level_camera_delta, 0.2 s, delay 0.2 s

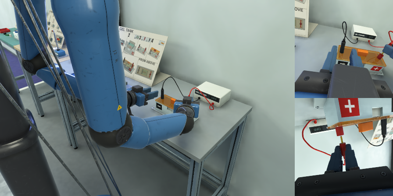R 164 506 797, 25 20 95, -97 0 26, 13. L 8 499 859, 69 21 70, 71 0 -70, 34. Base. Camera 619, -1 52 85, 100 3 0

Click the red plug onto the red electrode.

R500509500500500500488 L500500500 B500500500
